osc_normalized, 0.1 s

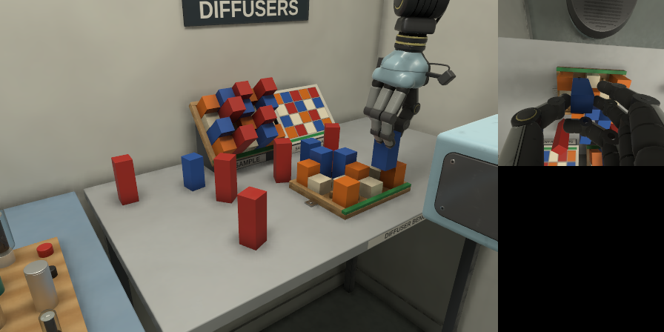R 504 -183 1023, 7 5 -100, -1 100 5, 35, tips 0 -28 176, 30 37 178, 0 29 179, -30 -17 149. Base. Camera 22 512 1286, 77 -50 -40, -55 -83 -2

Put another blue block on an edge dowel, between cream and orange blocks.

[0.001, -0.003, -0.022, 0.000, 0.000, 0.000, 0.74, 0.000, 0.000, 0.000, 0.000, 0.000, 0.000, 0.000, 0.000, 0.000, 0.000, 0.000, 0.000, 0.000, 0.000, 0.000]
